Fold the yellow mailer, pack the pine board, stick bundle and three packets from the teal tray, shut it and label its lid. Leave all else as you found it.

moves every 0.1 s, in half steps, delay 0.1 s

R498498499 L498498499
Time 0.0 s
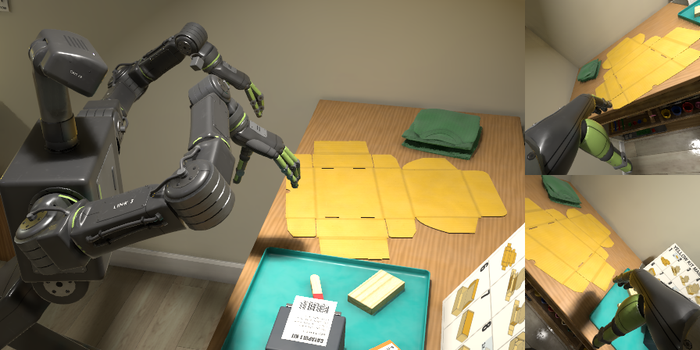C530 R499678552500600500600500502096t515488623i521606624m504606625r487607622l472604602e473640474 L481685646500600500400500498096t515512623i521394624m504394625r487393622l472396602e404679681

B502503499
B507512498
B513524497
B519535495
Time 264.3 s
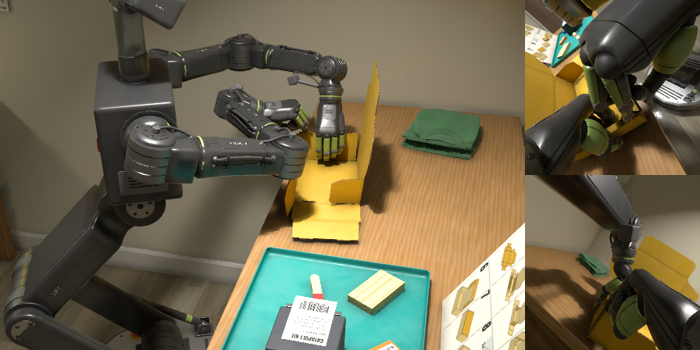C530 R524702655557581513582443502000t521544580i517550625m506544575r490540567l477539560e511681580 L537717651500598518510482598024t515474625i521436625m504435625r487438622l472438609e482667707

Lt501485496i500506499m500503499r501503499
Ri501492497 Lt502482495i500508498m501504498
L501500498
L501498498t502483495i500507498m500504499l500502500
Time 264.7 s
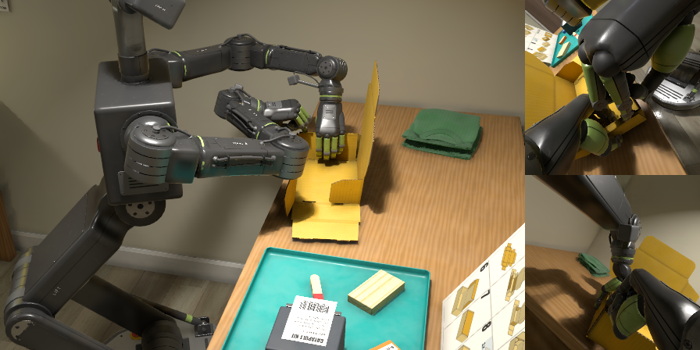C530 R524702655557581513582443502000t521544580i517549625m506544575r490540567l477539560e511681580 L537717652500598518510482598018t515471624i521439625m504438624r488439621l472438609e482667707

L503498500
Ri501492497 L502498501
L502498501i499507498m500503499r500503499
Ri501491497 L503496503
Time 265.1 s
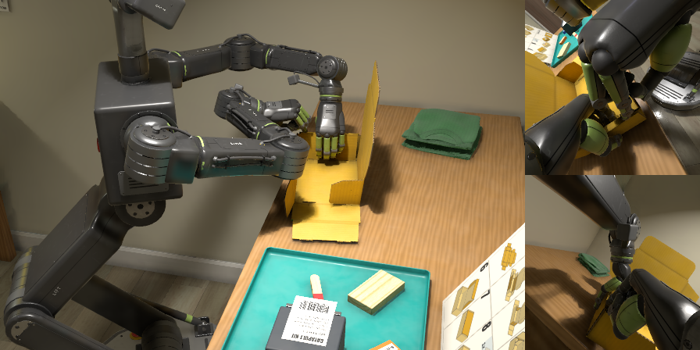C530 R524702655556581513582443501000t521544580i517549625m506544575r490540567l477539560e511681580 L537717652500598518510483598017t515470624i521439625m504438625r488439622l472440609e482667707

hold
L505496504
Ri502490496 L505498504
L505498504
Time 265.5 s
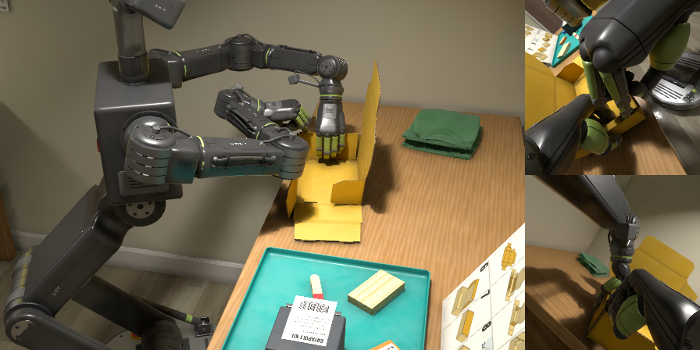C530 R524702655557581513582443502000t521544580i517550625m506544575r490540567l477539560e511681580 L538717653499598517510483598017t515469624i521438625m504438625r488439622l472440609e482667707

Ri502489495 L506498505
Lt501486496i500509497
Ri502486494 L505498504
hold
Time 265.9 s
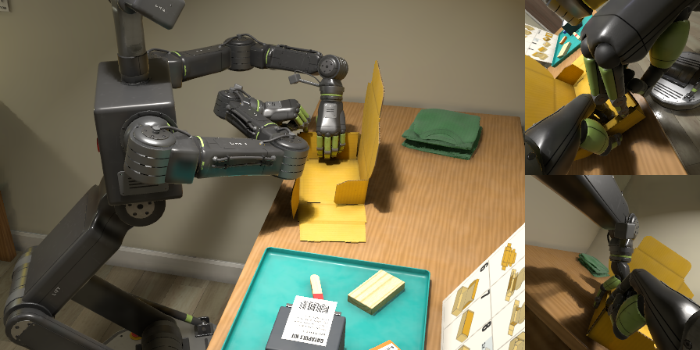C530 R524702655557581513582443502000t521544580i516553626m506544575r490540567l477539560e511681580 L538717653499598517510483598017t516469624i521438625m504437625r488439622l472440609e482667707

Ri503484494 L503498503
hold
Ri503483493
Ri503481492
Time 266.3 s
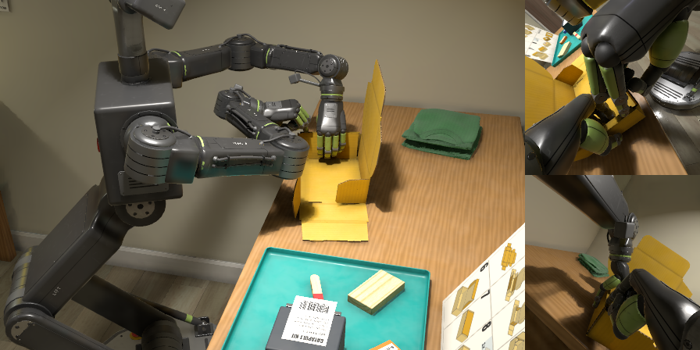C530 R524702655557581513582442502000t521544580i518552626m506544575r490540567l477539560e511681580 L538717653499598518510483598017t516469624i521438625m504438625r488440621l472440609e482667707

Ri502483493
Ri502482493
Ri504481492
Ri504482493
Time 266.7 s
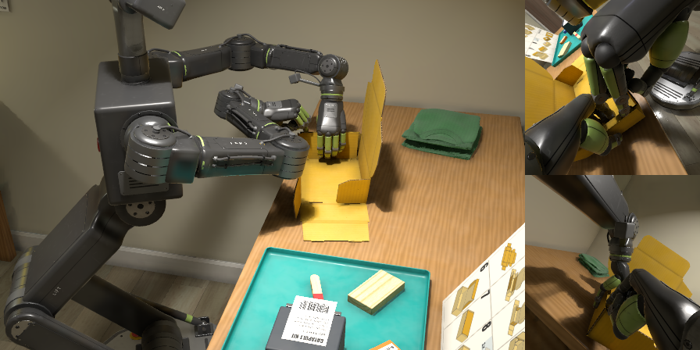C530 R525703655557581513582443502000t521544580i517551625m506544575r490540567l477539560e511681580 L538717654499598518510483598016t516469624i521438625m504438625r488440621l472440609e482667707

Ri504481492
Ri504481492 Lt500483494i499512496m501505498r500503499
Lt501474490i499517494m501508497r500504499
Ri504480491 Lt501472488i499518493
Lt501471488i499519493m500509497r501505498l500501500
hold
